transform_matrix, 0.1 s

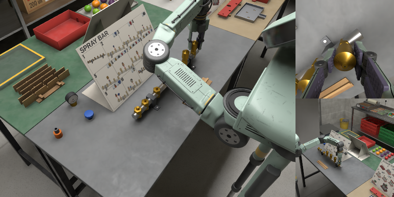R 580 -403 99, 0 0 -100, -63 -78 0, 33. Base. Camera 191 548 830, 38 -55 -75, -82 -58 0
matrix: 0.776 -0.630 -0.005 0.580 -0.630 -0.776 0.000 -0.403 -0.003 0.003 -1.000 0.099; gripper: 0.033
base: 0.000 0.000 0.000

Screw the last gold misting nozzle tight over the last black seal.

matrix: 0.392 -0.920 -0.002 0.581 -0.920 -0.392 -0.003 -0.404 0.002 0.003 -1.000 0.098; gripper: 0.030
